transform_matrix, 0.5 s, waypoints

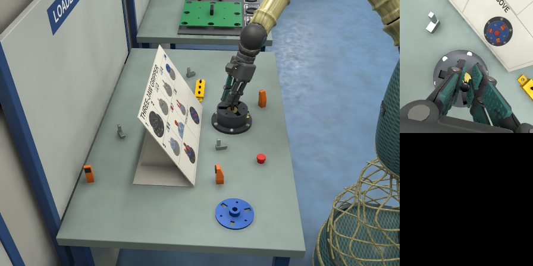R 715 29 108, 25 22 -94, 65 -76 0, 13. Base. Camera 571 1237 944, 16 -76 -63, -98 -20 0
matrix: 0.712 0.654 0.254 0.715 0.614 -0.756 0.224 0.029 0.339 -0.003 -0.941 0.108; gripper: 0.013
base: 0.000 0.000 0.000

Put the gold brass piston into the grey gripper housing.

matrix: 0.713 0.654 0.253 0.714 0.615 -0.757 0.223 0.030 0.338 -0.003 -0.941 0.096; gripper: 0.000
